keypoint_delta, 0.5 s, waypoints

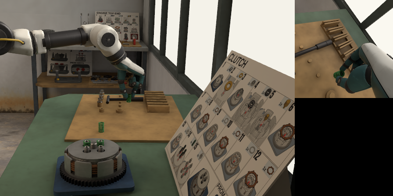R -48 314 1130, -1 100 -1, 84 1 54, 4, tips 15 32 124, 16 58 126, 6 44 68, -10 41 60, -21 40 55. Base. Camera 1175, 1 28 96, 100 -4 0

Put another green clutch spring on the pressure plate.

R509457318497499500485500501t501506499i501494498m500500500r500499501l500500500 B500500500
